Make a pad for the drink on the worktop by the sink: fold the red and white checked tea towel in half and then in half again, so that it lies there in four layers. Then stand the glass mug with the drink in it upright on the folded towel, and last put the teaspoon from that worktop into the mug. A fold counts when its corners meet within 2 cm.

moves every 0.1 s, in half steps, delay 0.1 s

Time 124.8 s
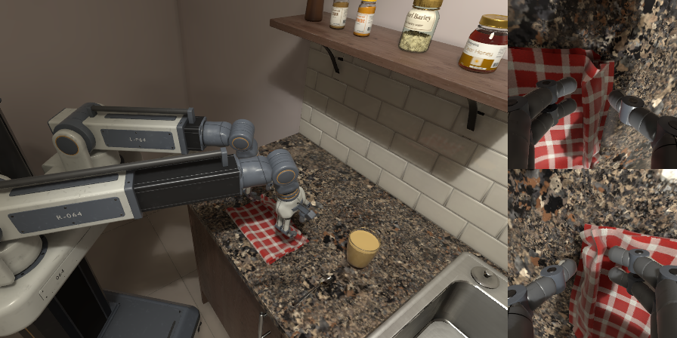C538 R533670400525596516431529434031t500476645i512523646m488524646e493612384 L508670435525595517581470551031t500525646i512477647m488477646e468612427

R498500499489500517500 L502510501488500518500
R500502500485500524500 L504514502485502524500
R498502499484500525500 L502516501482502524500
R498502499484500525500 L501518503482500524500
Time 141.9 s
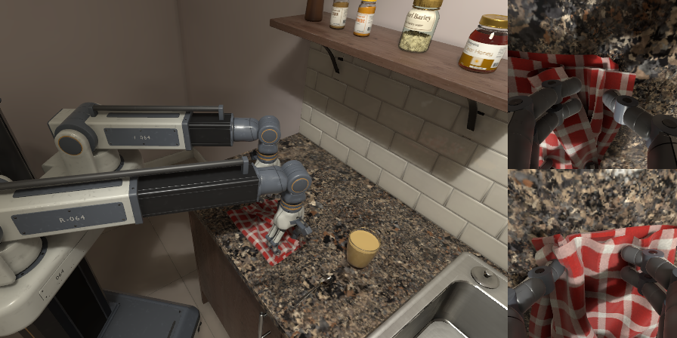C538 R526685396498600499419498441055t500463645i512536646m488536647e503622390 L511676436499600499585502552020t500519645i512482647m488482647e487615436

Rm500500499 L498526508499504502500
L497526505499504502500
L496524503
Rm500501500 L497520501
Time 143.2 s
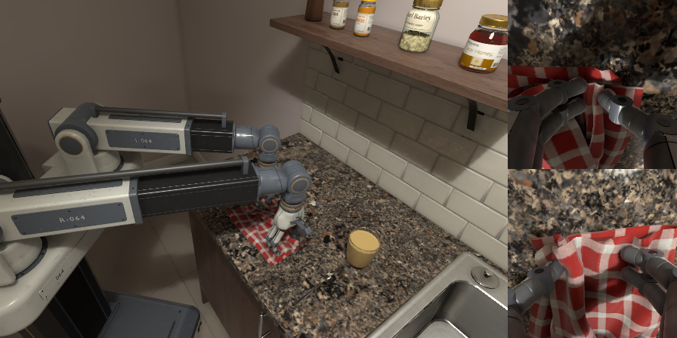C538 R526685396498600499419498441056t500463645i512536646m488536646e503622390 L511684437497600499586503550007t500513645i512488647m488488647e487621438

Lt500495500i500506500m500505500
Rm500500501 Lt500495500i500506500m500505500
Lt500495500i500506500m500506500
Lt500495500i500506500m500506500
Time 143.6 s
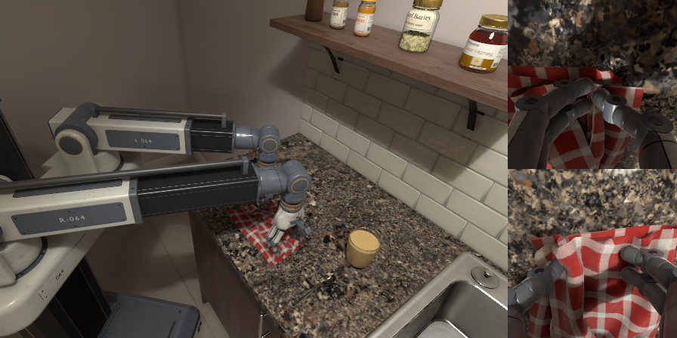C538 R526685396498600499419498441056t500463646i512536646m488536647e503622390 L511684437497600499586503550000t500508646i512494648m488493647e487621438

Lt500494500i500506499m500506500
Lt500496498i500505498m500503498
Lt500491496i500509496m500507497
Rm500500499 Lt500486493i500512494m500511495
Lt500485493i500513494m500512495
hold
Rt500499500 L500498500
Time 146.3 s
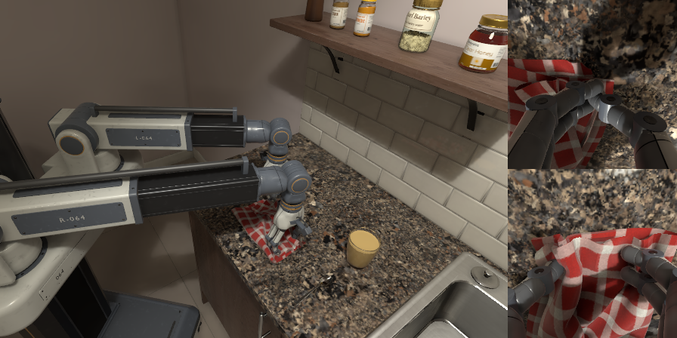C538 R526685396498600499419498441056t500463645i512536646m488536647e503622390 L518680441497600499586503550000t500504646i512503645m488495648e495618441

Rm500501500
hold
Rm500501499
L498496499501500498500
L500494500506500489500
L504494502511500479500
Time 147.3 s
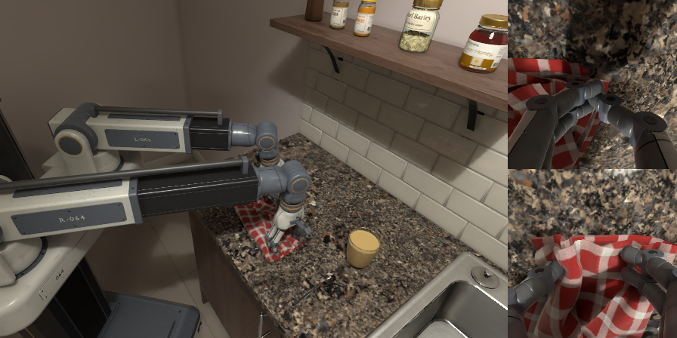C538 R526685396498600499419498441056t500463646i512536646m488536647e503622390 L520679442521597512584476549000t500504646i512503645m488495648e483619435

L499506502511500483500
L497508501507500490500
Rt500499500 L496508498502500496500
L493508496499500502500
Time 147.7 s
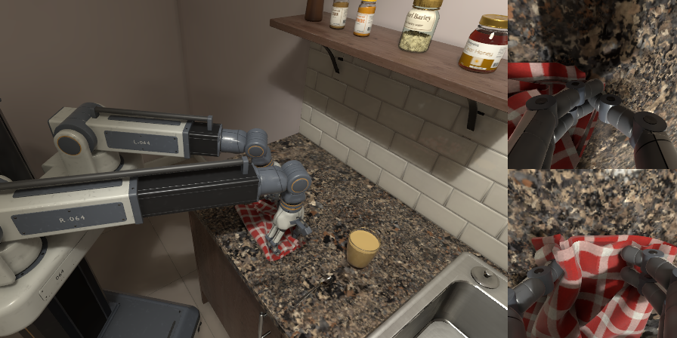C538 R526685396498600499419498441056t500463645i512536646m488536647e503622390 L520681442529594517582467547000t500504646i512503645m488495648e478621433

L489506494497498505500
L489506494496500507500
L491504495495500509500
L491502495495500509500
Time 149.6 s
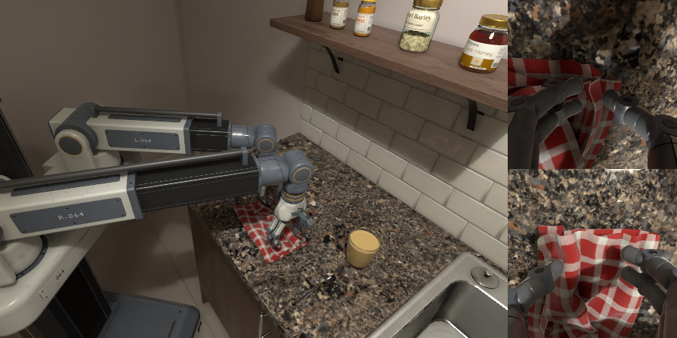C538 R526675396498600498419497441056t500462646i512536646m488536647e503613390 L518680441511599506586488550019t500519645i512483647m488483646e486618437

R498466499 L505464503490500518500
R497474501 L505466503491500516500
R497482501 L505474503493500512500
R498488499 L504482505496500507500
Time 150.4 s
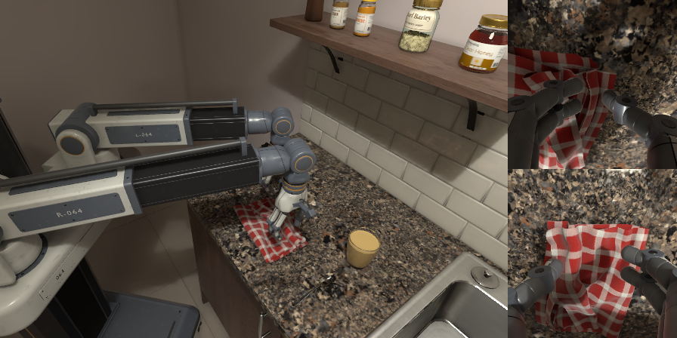C538 R526669396498600498419497441056t500462646i512536646m488536647e503608390 L520672442498600498586503550018t500518645i512483647m488483646e496611442

hold
R488498505504500500500t500509500i500492501m500491500 L496498498
R473496517515502501500t500513500i500488501m500488500 L496500495500498500500
R454496530524502502500t500513499i500488500m500488500 L493502492500496500500
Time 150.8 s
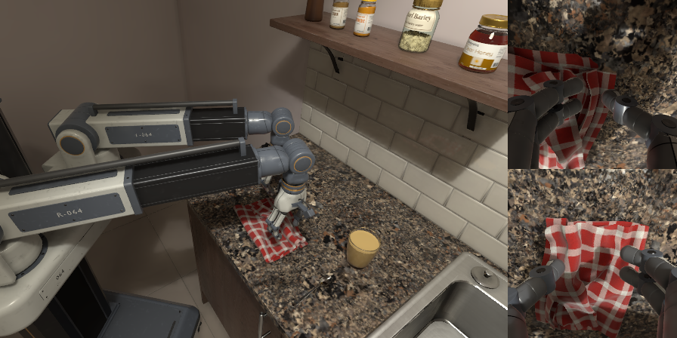C538 R524669398497600503419499441044t500469646i512531647m488530647e501608389 L519673442498600498586503551018t500518645i512483647m488483646e496612441

R442496539533502502500t500514499i500487500m500487500 L491504488500496500500
R437496545537504504500t500513500i500487500m500487500 L491504488500496500500
R438498546537504504500t500504499i500497499m500497499 L492504489500496500500
R444500553537502504500t500515494i500488496m500488496 L495506493500496500500
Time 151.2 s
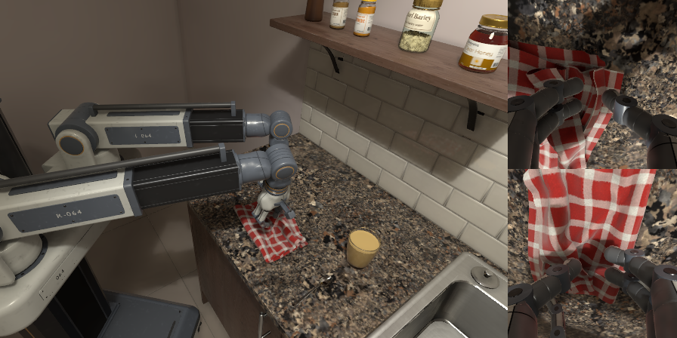C538 R511669408495596528417512445017t500483646i512517647m488517647e490610384 L518674439498600498585503553018t500518645i512483647m488483646e494613439

R448504563533502502500t500503499i500497499m500497499 L495506493
R453506570530502503500t500515495i500488497m500488497 L496506495500498500500
R457510575528502504500t500496503i500501502m500501502 L496508498
R463512573526502503500t500503499i500497499m500497499 L498510499
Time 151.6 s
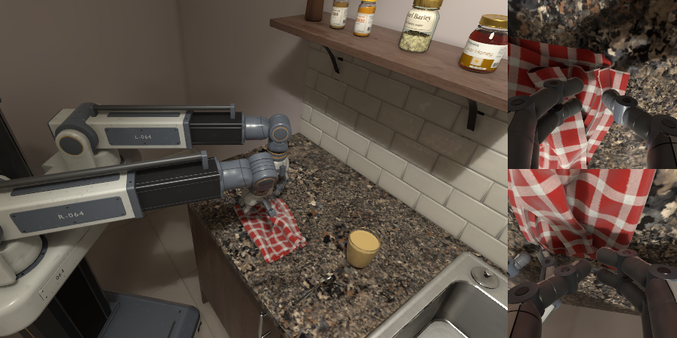C538 R501670423494587549416522450000t500493642i512509644m488509645e481616386 L518676438497600498584503555018t500518645i512483647m488483646e494615439

R468514567524502502500t500493503i500504502m500504502 L498508499
R474518552518502501500t500495502 L498510499
R483526536509500500500t500493503 L497512496m500499501
R490528522t500494502 L497512496
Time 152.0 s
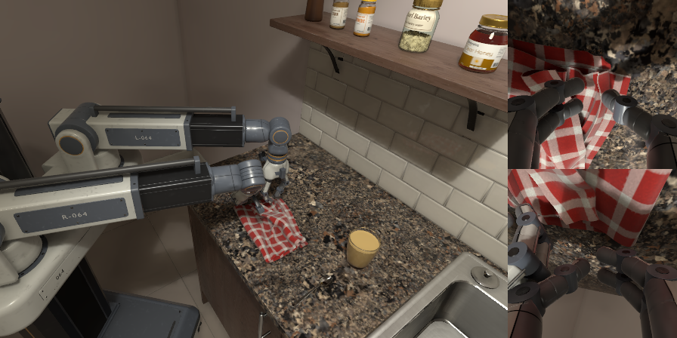C538 R496674434495580560415528455008t500488645i512513646m488513646e475623389 L518679439497600498584503554016t500518645i512486646m488483646e494617439

R491532516 L497510494
R496536511499498502500 L495510493i500494501
R497536510t500496501 L494512494i500493501
R502528505 L493508496i500491501
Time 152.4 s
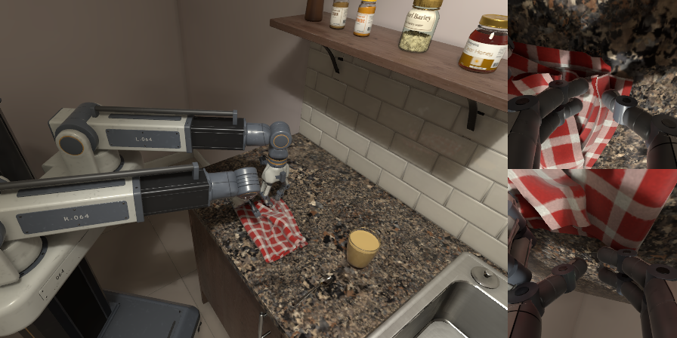C538 R494681437495579561415529455010t500486646i512513646m488513646e474629391 L518683439497600498584504554015t500518645i512488646m488483647e495620439

R504514502 Li500490501
Rt500497500
Li500490502
Li500490502
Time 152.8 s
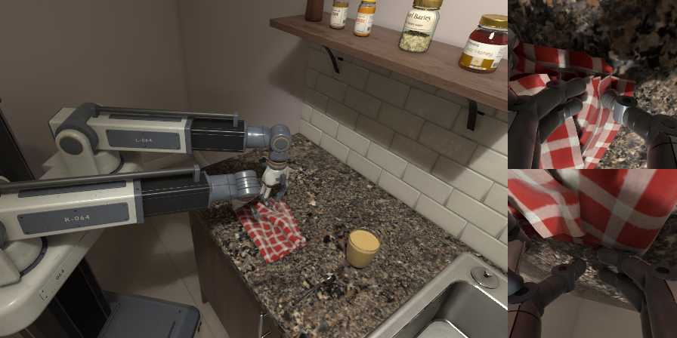C538 R493683437495580560416529454010t500485646i512513646m488513646e474630391 L518684438497600498584503555017t500518645i512485646m488483647e495621439

L493494501t500496500i500502501m500506500
R505504496 L495494502i500504500
Rt500498500 L496494503i500506500m500506500
L500494504t500496501i500505500m500506500
Ri500502501 L502496505t500496500i500505500m500506499
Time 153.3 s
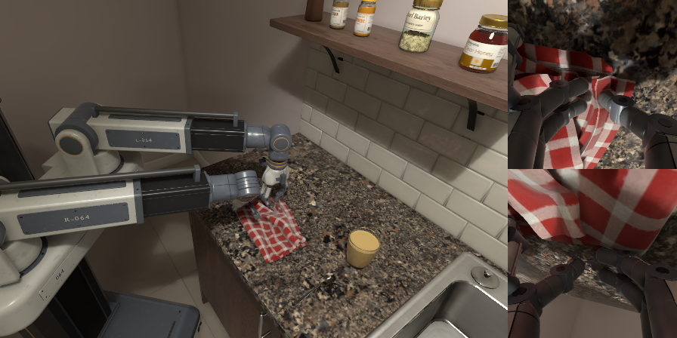C538 R494683437494580560416528454011t500484646i512512646m488513646e474631392 L518683439497600499583503555008t500514645i512490647m488489647e495620439

Rt500501500 L503496504t500495500i500505500m500506500
R501502498i500503502 L503496504t500495500i500505500m500506500
Rt500502500 Lt500495500i500505500m500505500
Lt500495500i500506500m500506500
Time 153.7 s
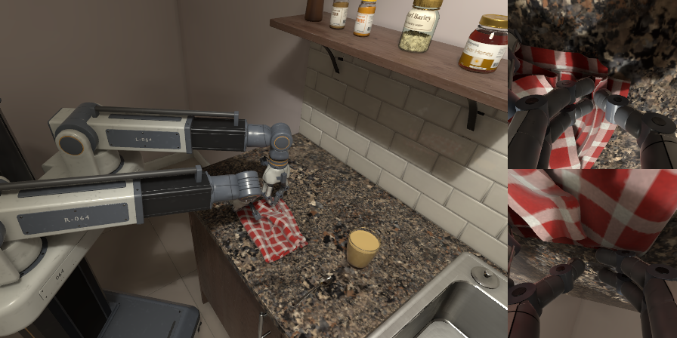C538 R494683437494580560415528455011t500484646i512511646m488513646e475631392 L519683439497600498584503555000t500509646i512495647m488495647e496620440

Ri500504502 Lt500494499m500505499
Lt500493499
Ri500505502 Lt500494498i500505498m500506498
Lt500490495i500508496m500510496
Ri500506503 Lt500486493i500511494m500513494
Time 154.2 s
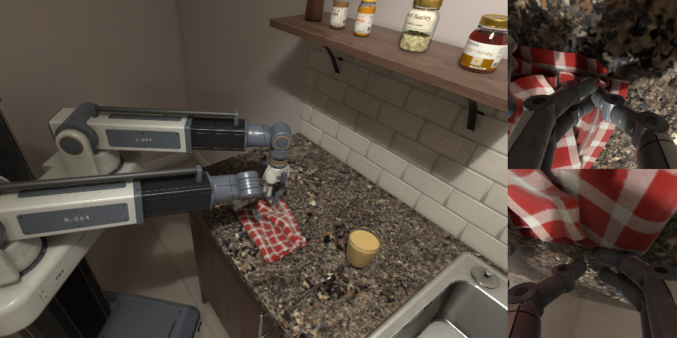C538 R494683437494580560415528455009t500486646i512511646m488513646e475631392 L519683440498600498584503555000t500508647i512497648m488495649e496620440

hold
Ri500506503 L500496500501500498500
Ri500507503 L498490499502500496500
L498484499505500491500
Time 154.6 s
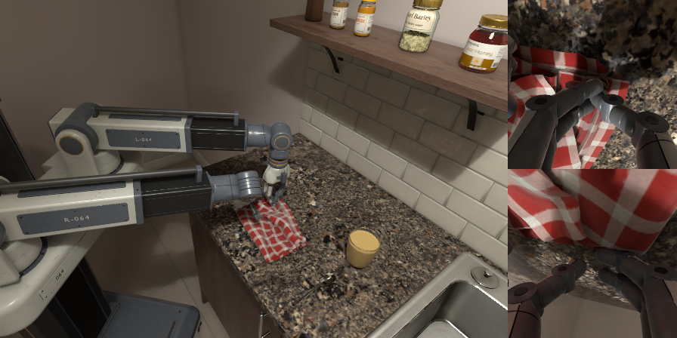C538 R494683437494580560415528455010t500486646i512511646m488513646e475631391 L519683440498600499584502555000t500506646i512502645m488496649e495620439

L499478497510500485500
L501478498514500478500
Ri500508503 L504480500516500475500
L509486505517500473500
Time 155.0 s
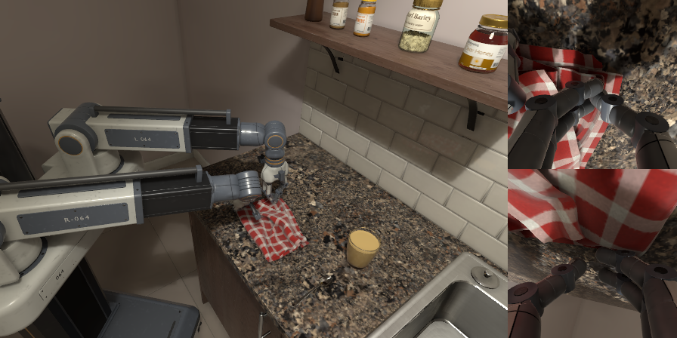C538 R494683437494580560415528455010t500486646i512512646m488513646e475631392 L520679440511599507583487554000t500506646i512502645m488496649e487617435

L511490504517500473500
L513494505515500476500
Ri500509503 L513498505511500483500
L510500503508500489500
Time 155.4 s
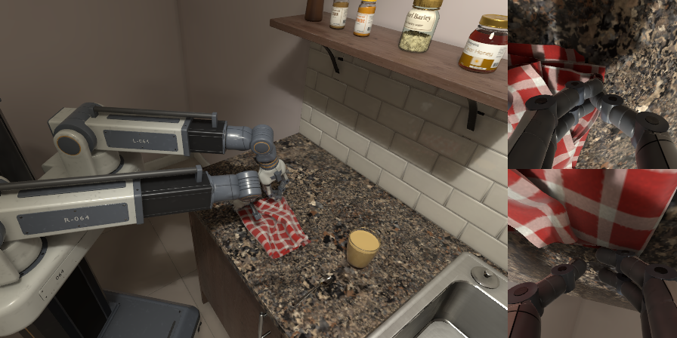C538 R494683437494580560415528455010t500486646i512512646m488513646e475631392 L523677441528594518579467551000t500506646i512502645m488496649e481619431

L504500502504500493500
Ri500509503
Ri500510503
hold
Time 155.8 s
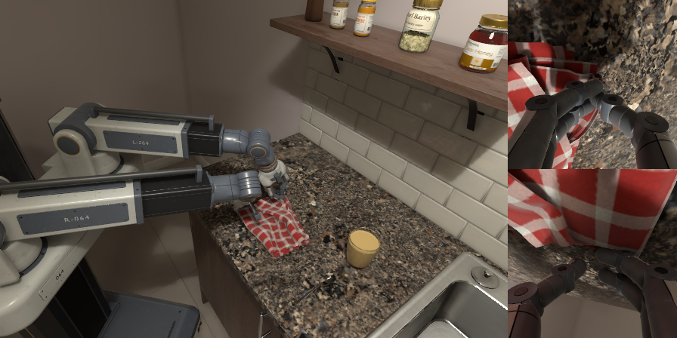C538 R494683437494580560415528455010t500486646i512512646m488513646e475631391 L524678441532593520578462550000t500506646i512502645m488496649e480619430

hold
hold
Li500507497
Ri500510503
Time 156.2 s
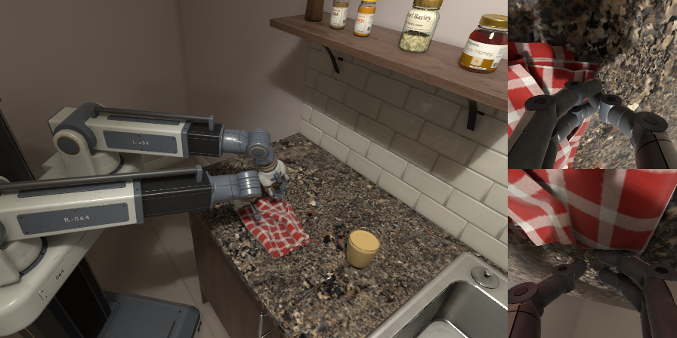C538 R494683437494580560415528455010t500486646i512512646m488513646e475631392 L524678441532593520578462550000t500504645i512501646m488500647e480619430

hold
Ri500511503 Lt500501500i500495501m500496500
hold
Lt500501500i500495501
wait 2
Lt500500499i500498500m500500499
Ri500511503
Lm500501499
Lt500498499i500499500m500502499
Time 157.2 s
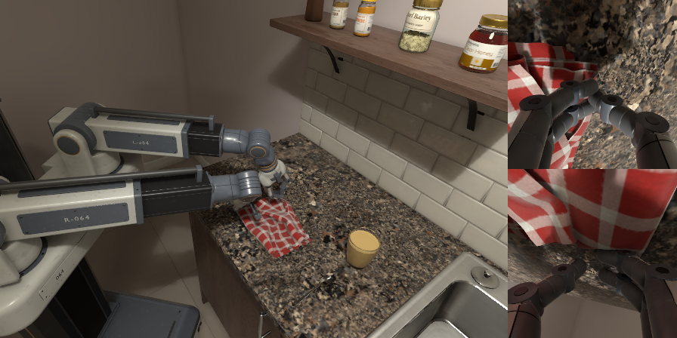C538 R494683437494580560415528455010t500486646i512513646m488513646e475631392 L524678441532593520578462550000t500505644i512498645m488496646e480619430

L500496500498500504500t500499500m500501500
Ri500511503 L503490504491500516500t500506500i500492501m500495500
L504482505484500525500t500514501i500485502m500487501
L504478505480500528500t500518501i500481502m500484501
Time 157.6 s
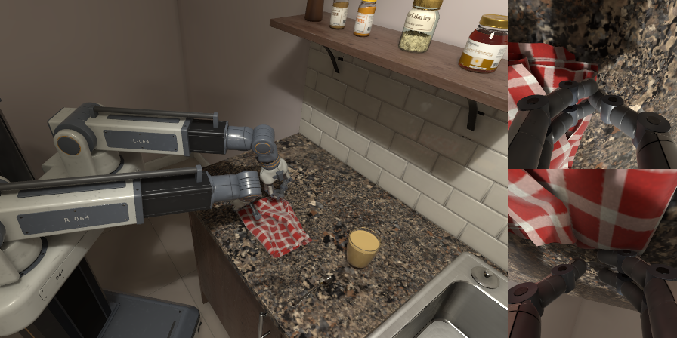C538 R494683437494580560415528455010t500486646i512513646m488513646e475631392 L525676442522596515581473553000t500509645i512492646m488493646e486616434

Ri500511503 L504478505479500530500i500487501
L504480505481500531500t500507500
L504484505484500525500t500502500
Ri500511504
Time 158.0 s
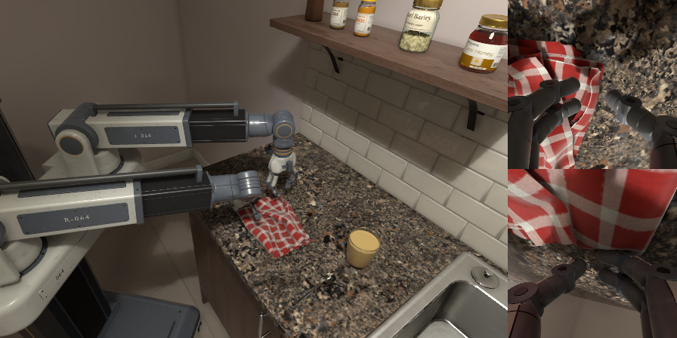C538 R494683437494580560415528455010t500486646i512513646m488513646e475631392 L525672443502600501584498555025t500522645i512479647m488481647e499611441

L499496502498500504500
Lt500499500i500501500
hold
L498498499494500499500
L499502502479496500500
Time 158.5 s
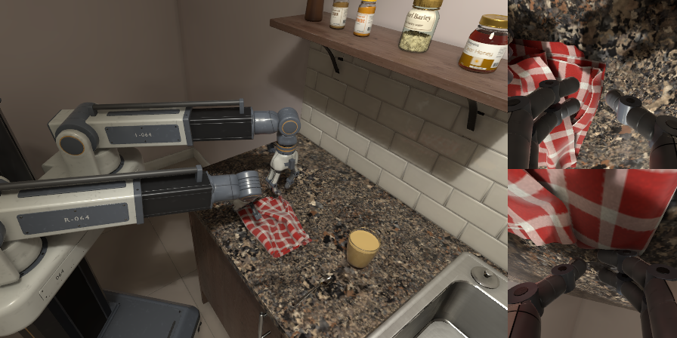C538 R494683437494580560415528455010t500486646i512513646m488513646e475631392 L525672443500600499584500555024t500522645i512480647m488480647e500611442

L497506505466494500500
L495510509456494501500
Ri500512504 L495510509452494501500
L498508508450492500500
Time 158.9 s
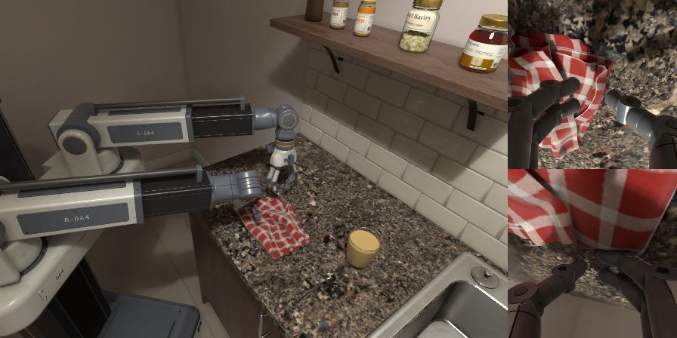C538 R494683437494580560415528455010t500486646i512513646m488513646e475631392 L525674443500596473581516556024t500521645i512480647m488480647e500616458

L496508507451492498500
L496510507451492498500
L496512507450492500500
L496512507450494500500
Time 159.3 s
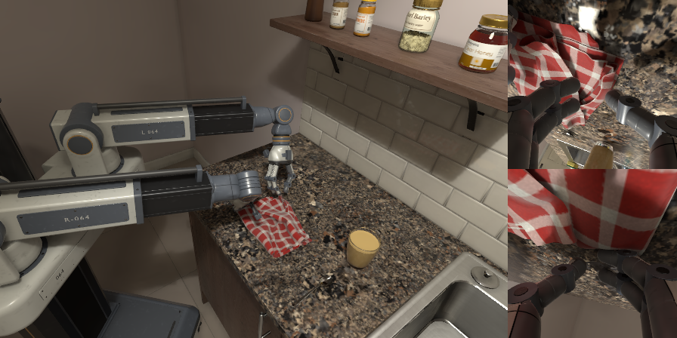C538 R494683437494580560415528455010t500486646i512513647m488513646e475631391 L525676444503580440578535551024t500521645i512480647m488480647e499627475

L496512507453494499500
L497510505457494499500
L498508504466494500500
L497504501481496501500
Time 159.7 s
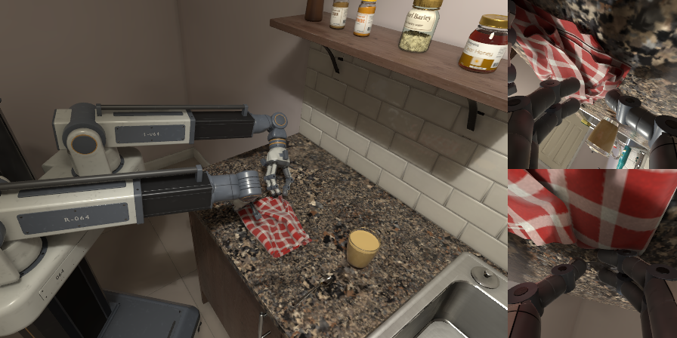C538 R494683437494580560415528455010t500486646i512513647m488513646e475631391 L524679445507556417576551540024t500521645i512480647m488480647e498640486

hold
L498496499
Ri500511504
R497500496 L498496499505502498500t500499500i500502500m500502500
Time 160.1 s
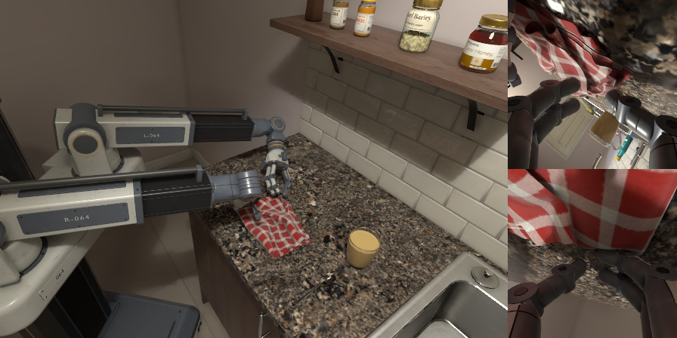C538 R494683437494580560415528455010t500486646i512513647m488513646e475631392 L524679445507551414575553539024t500521645i512480647m488480647e497642487

R497492496 L501494498517506498500t500495499i500504499m500505499
R496482495 L502490496529512497500t500499500i500502500m500502500
R494472494 L503488495538514498500t500499500
R494466494i500497499 L502486492542514498500m500499500
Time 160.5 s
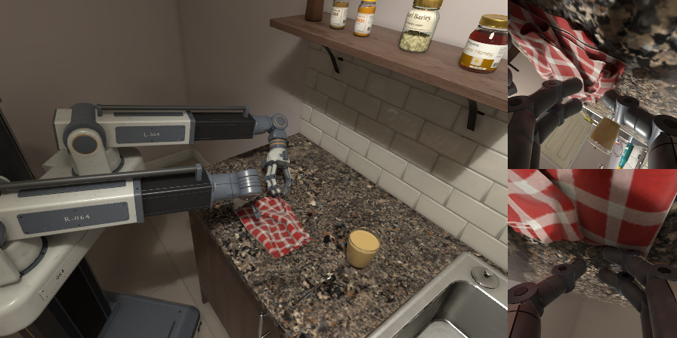C538 R494681437494580560415527454015t500486646i512522650m488513646e474628391 L525678445503563423578546541019t500519645i512483647m488483647e500633481

R494466494i500492497 L501488494543516496500
R492468489i500491496 L503490495543516496500
R488470475499500497500i500494497 L503492495542516498500
R479474459499502497500 L502494492542516498500
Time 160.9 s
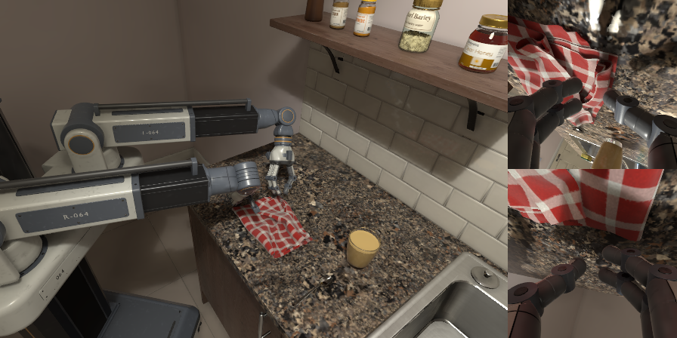C538 R493674435494580560415528454012t500485646i512515647m488513646e472622389 L525677444497584446584531544020t500519645i512482647m488482647e503622469

R472480444500502496500i500498500 L502498492543516496500
R467484434498502495500 L502498492543516496500
R467484432498502495500 L501500494543516496500
R469486435498502495500 L501500494540514497500
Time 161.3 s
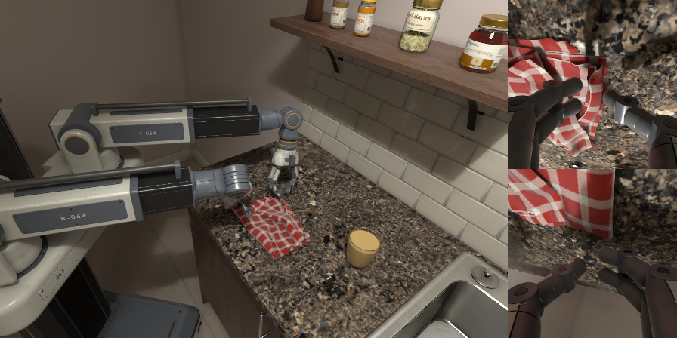C538 R487670423498581559416530456011t500485646i512513647m488513646e463619378 L526677444494597476590515541020t500519645i512482647m488482647e505617453

R474490447 L501500494533510498500
R481492464499500497500 L500500496523508499500
R489494483 L498500499512504500500
L498498499
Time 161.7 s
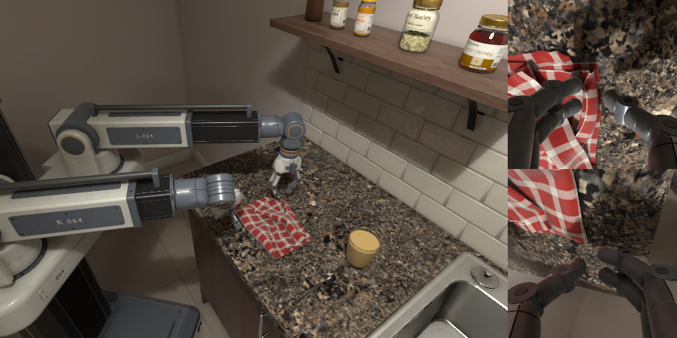C538 R483668413501581559416533456010t500485646i512513647m488513646e458618371 L527678444495600498593506536020t500519645i512482647m488482647e505616443

hold
hold
L496510500
L496524500
